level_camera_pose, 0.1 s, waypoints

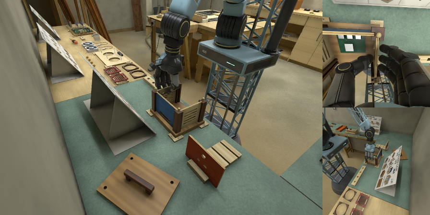R 39 427 698, -6 100 7, -54 -9 83, 12, tips 0 -19 176, 30 16 178, 0 17 178, -30 16 178. Base. Camera 554, 2 62 79, 100 -2 0
R510607424494600507446491583012t500500500i500500500m500500500r500500500 B500500500

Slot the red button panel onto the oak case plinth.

R510607425495600507446492584017t500497500i500503500m500502500r500503500 B501500500
